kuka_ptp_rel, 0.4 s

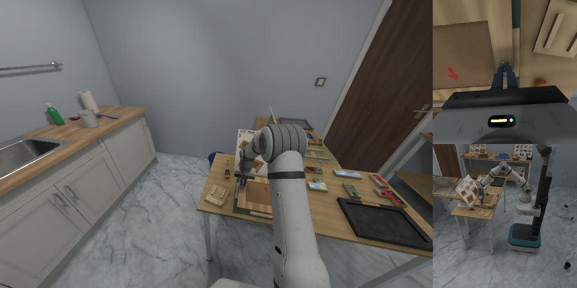R joints -11 41 97 0 42 13, 617 113 855, 0 0 -100, 3 100 0, 8. Torso joints 480. Base. Camera 11 166 1531, 82 15 -55, 18 -98 0

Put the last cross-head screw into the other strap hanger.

PTP_REL {A1 0.00, A2 0.23, A3 0.01, A4 0.00, A5 -0.24, A6 0.00}
GRIP(5.0)
